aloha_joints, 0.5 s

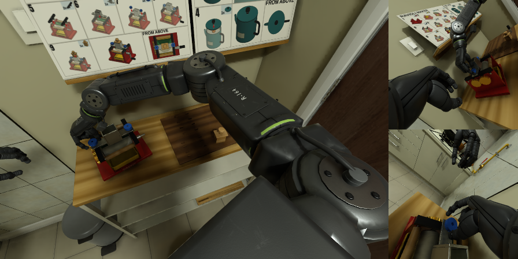R joints 88 19 -102 73 103 -41 -18, 592 20 141, 1 -1 -100, 40 92 0, 14, tips 0 21 105, 26 56 106, 6 37 61, -8 34 55, -18 33 49. L joints 76 62 -87 95 134 -30 -60, 568 184 199, 23 -39 -89, -45 77 -46, 20, tips 12 -23 104, 18 -56 105, 3 -55 105, -10 -56 102, -23 -58 92. Torso joints 741. Base. Head -38 50. Camera 116 -46 607, 51 -40 -76, -62 -79 0
[1.326, 1.082, -1.514, 1.661, 2.339, -0.522, -1.040, 0.25, 0.012, -0.023, 0.104, 0.018, -0.056, 0.105, 0.003, -0.055, 0.105, -0.010, -0.056, 0.102, -0.023, -0.058, 0.092, 1.538, 0.340, -1.787, 1.281, 1.789, -0.718, -0.320, 0.17, 0.000, 0.021, 0.105, 0.026, 0.056, 0.106, 0.006, 0.037, 0.061, -0.008, 0.034, 0.055, -0.018, 0.033, 0.049, 0.741, 0.000, 0.000, 0.000, -0.664, 0.868]

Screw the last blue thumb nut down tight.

[1.325, 1.082, -1.514, 1.661, 2.339, -0.523, -1.041, 0.25, 0.012, -0.023, 0.104, 0.018, -0.056, 0.105, 0.003, -0.055, 0.105, -0.010, -0.057, 0.102, -0.023, -0.059, 0.092, 1.538, 0.340, -1.788, 1.281, 1.789, -0.718, -0.319, 0.00, 0.007, 0.033, 0.105, 0.021, 0.042, 0.104, 0.006, 0.037, 0.061, -0.008, 0.034, 0.055, -0.018, 0.033, 0.049, 0.741, 0.000, 0.000, 0.000, -0.662, 0.867]
